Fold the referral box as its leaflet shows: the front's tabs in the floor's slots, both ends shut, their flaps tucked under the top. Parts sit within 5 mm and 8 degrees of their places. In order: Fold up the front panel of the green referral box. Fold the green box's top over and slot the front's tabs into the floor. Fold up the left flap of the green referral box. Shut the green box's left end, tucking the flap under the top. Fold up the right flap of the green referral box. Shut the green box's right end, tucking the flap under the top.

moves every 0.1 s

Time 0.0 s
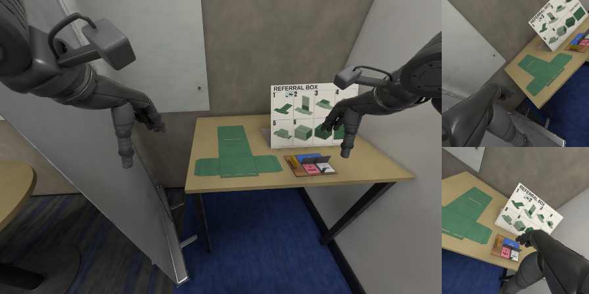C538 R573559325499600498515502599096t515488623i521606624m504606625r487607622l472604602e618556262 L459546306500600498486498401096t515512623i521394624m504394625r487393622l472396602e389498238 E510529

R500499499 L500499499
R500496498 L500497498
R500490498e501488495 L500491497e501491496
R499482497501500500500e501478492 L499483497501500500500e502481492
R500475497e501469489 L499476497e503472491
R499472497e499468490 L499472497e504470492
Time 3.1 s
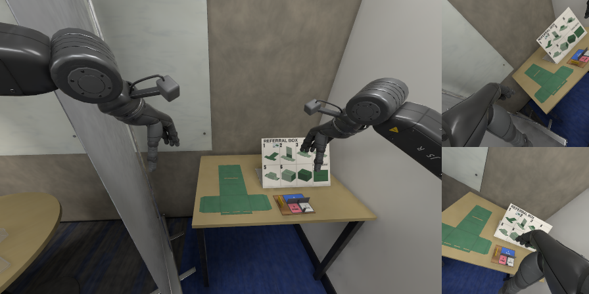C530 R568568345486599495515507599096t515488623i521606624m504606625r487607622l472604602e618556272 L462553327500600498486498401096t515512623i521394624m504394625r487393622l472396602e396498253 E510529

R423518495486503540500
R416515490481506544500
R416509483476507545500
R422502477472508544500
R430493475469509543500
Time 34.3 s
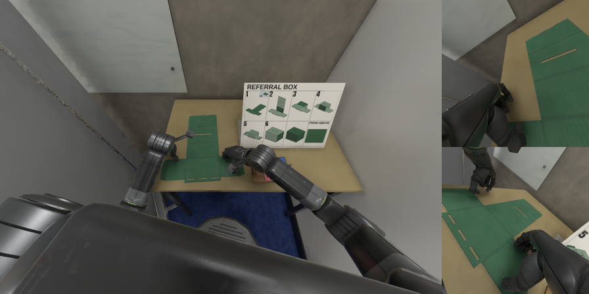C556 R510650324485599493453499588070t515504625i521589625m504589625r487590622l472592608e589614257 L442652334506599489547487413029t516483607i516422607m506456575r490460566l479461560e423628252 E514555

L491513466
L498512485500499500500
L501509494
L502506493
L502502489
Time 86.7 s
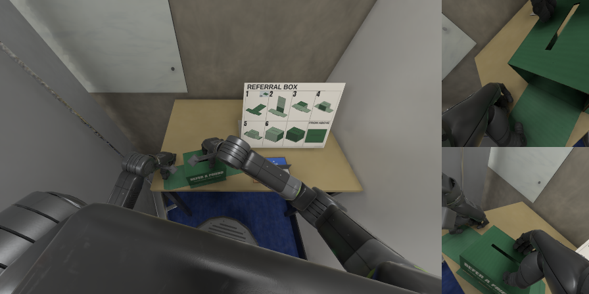C556 R487628318483598495463498593054t517514625i521583625m503583626r487584622l472586609e571612270 L441656318498599487484487402029t516483607i516423607m506457574r490460566l479461559e415623228 E514555

Rt500500499m501499500 L505501490
L505501488
Rt499499499 L505501488
Rt499499500 L504502488i500500501
L503502492
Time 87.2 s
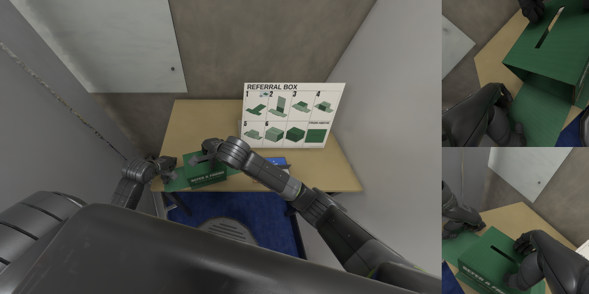C556 R487628318483598495463498593055t515512624i521583625m504582625r487584622l472586609e571613269 L443656314498599488484488402029t516483607i516422607m506457574r490460566l479461559e416622222 E514555

L502502496i500501501
Rt500499500 Li500502501
Rm500501500
Li500503501
R502504500 L501498499
R502507500m499502500 L501490500
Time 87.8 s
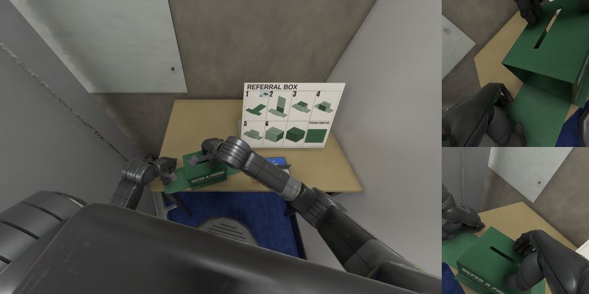C556 R487628318483598495463498593056t515511624i521583625m505581625r487584622l472586609e571612269 L443656312498599488484488402029t516483607i516422608m506457574r490460566l479461559e416622221 E514555

R502509500t501499501 L501487494504504498500
R502511500m499503501 L502490484512509495500i500503500
R502512500 L502496473519514493500i500501499
L503499469523516492500i500499499
R502513500 L503500470524517491500
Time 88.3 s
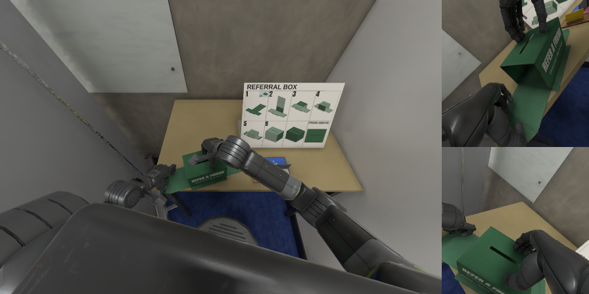C556 R487628319483598495463499593056t515512624i521583625m504583625r487584622l472586609e571612270 L444653304507599512466514407028t516483607i516424608m506457574r490460566l479461559e410610204 E514555

L504501472524517491500
L503506477521513491500
Rt501498500 L503514484517506492500
L501518493511502494500
Rm500503501 L501516501
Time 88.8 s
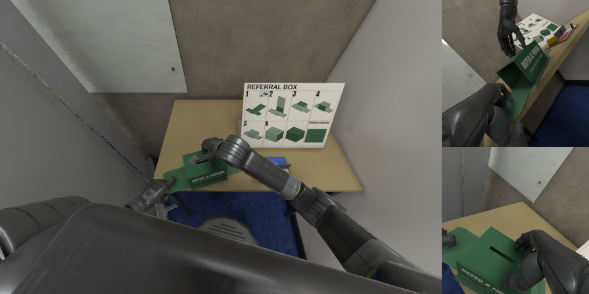C556 R487628319483598495462499593057t515510624i521583625m504582625r487584622l472586609e571612270 L446657297521590538457543421029t516483607i516423607m506457574r490460566l479461559e392588198 E514555

L503509508
Rm501504501 L507503514
L507498514
L504493509
Rt500499501 L501489504
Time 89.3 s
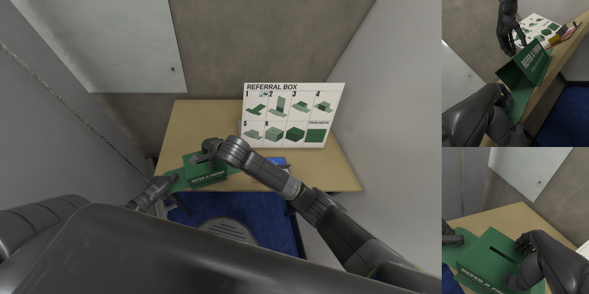C556 R487628319483598495463499593057t516511624i521583625m505582625r487584622l472586609e571612270 L448657301522590538457544421029t516483607i516423607m506457574r490460566l479461559e393592201 E514555

Rm500505501 L500487502
L499486504
L497484507500500499500
Rm499504502 L497486508
L498491506t499500500
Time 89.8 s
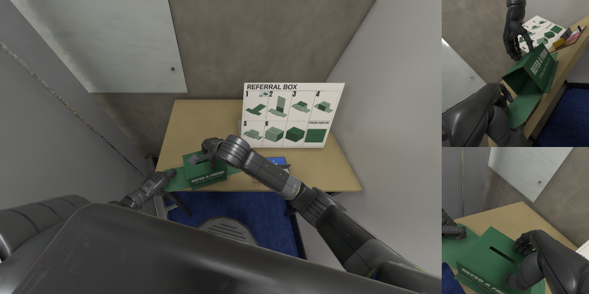C556 R487628319483598494463499593057t515511624i521583625m504583625r487584622l472586609e571612270 L447651303522590538457544421029t517483607i516423607m506457574r490460566l479461559e392590201 E514555

Rt500498501 L500497503499500500500
hold
hold
Rm500505501 L501487506500501498500
L503475512499501497500
